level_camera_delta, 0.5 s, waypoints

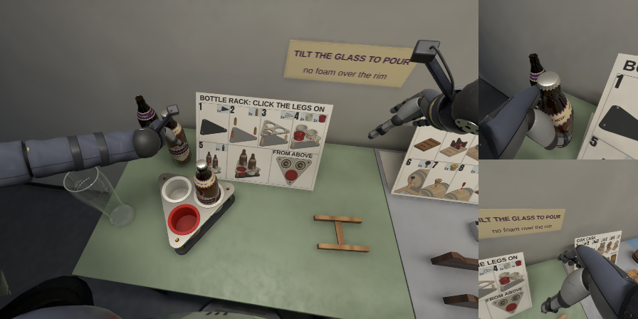R 321 365 361, -29 90 31, 74 1 67, 89, tips 15 -6 125, 21 97 127, 4 100 126, -12 100 121, -27 97 106. L -208 589 511, 40 85 35, 66 0 -75, 59, tips 14 -11 124, 21 -83 125, 4 -87 125, -13 -83 121, -28 -81 109. Base. Head 9 54. Camera 1598, 0 81 58, 100 0 0

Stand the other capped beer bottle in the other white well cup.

R500499498500499500499t500500500i500504498m500500500l499503499 L503425422499501499486t504468493i499518497m501511498r501505500l500500500 B500500500
